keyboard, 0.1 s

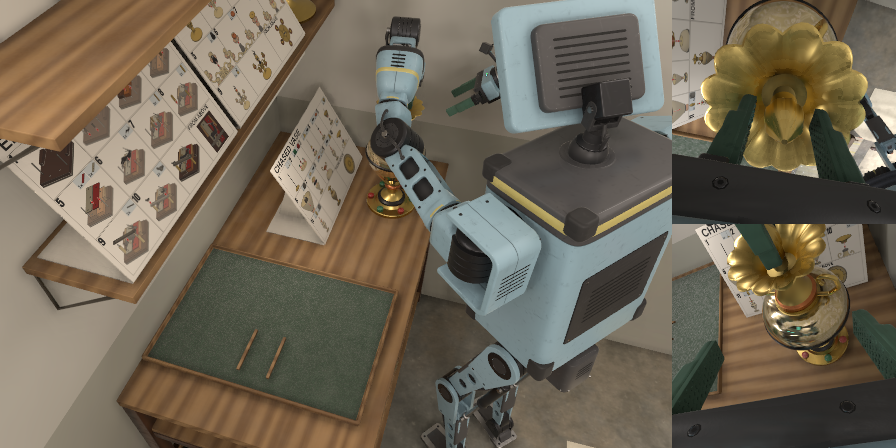R 306 865 1228, -78 61 12, 28 17 95, 110. L 166 891 1261, 1 100 0, 96 -1 -28, 46. Base. Camera 1274, -1 74 67, 100 1 0

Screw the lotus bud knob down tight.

L> q7
